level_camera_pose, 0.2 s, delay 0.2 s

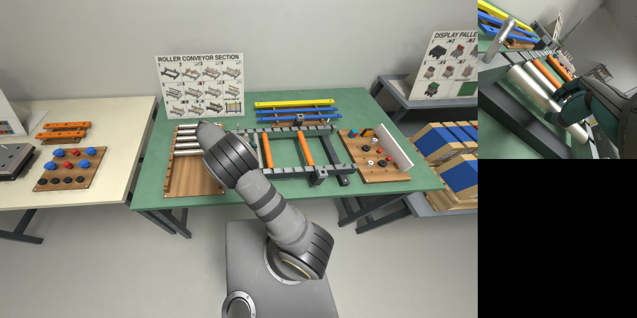R 39 595 453, 31 95 2, 95 -31 7, 24, tips 13 21 104, 20 58 105, 6 58 105. Base. Camera 1466, 0 82 57, 100 0 0
R510649363531595502595469507024t500500500i500500500m500500500 B500500500

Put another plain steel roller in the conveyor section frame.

R510647363531595502595469507028t500499500i500501500m500501500
